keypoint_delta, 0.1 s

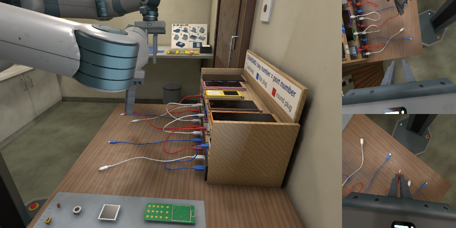R -157 333 688, -16 98 -7, -42 0 91, 8. L -92 207 945, -2 98 -21, -100 0 8, 24. Camera 416, 0 45 89, 100 0 0

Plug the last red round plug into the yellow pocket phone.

R512479503504500500504500482 L500500500500500500500500500
